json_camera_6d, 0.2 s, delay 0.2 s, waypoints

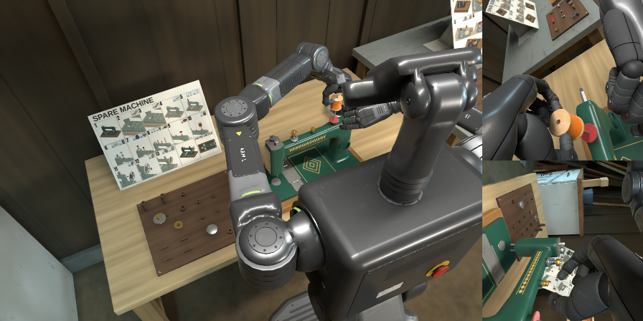R 321 -110 1074, -48 11 87, -79 37 -48, 10, tips 15 29 124, 15 64 125, 6 43 75, -10 40 66, -22 39 59. L 299 -185 1105, 8 66 75, -85 44 -29, 16, tips 16 -25 107, 18 -67 108, 6 -45 63, -10 -43 56, -22 -42 51. Base. Camera 1036, -8 -66 -75
{"right": {"position": [0.321, -0.110, 1.074], "rotation": [0.371, 0.924, 0.091, -0.795, 0.367, -0.484], "gripper": 0.010, "thumb": [0.015, 0.029, 0.124], "index": [0.015, 0.064, 0.125], "middle": [0.006, 0.043, 0.075], "ring": [-0.010, 0.040, 0.066], "little": [-0.022, 0.039, 0.059]}, "left": {"position": [0.299, -0.185, 1.105], "rotation": [0.522, 0.609, -0.597, -0.849, 0.440, -0.292], "gripper": 0.016, "thumb": [0.016, -0.025, 0.107], "index": [0.018, -0.067, 0.108], "middle": [0.006, -0.045, 0.063], "ring": [-0.010, -0.043, 0.056], "little": [-0.022, -0.042, 0.051]}, "base": [0.000, 0.000, 0.000]}

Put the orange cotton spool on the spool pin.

{"right": {"position": [0.321, -0.110, 1.073], "rotation": [0.375, 0.923, 0.084, -0.796, 0.367, -0.481], "gripper": 0.011, "thumb": [0.015, 0.030, 0.124], "index": [0.015, 0.065, 0.126], "middle": [0.006, 0.043, 0.075], "ring": [-0.010, 0.041, 0.065], "little": [-0.021, 0.040, 0.058]}, "left": {"position": [0.299, -0.182, 1.108], "rotation": [0.521, 0.609, -0.597, -0.849, 0.440, -0.293], "gripper": 0.002, "thumb": [0.017, -0.029, 0.105], "index": [0.019, -0.060, 0.105], "middle": [0.006, -0.045, 0.063], "ring": [-0.010, -0.043, 0.056], "little": [-0.021, -0.041, 0.052]}, "base": [0.000, 0.000, 0.000]}
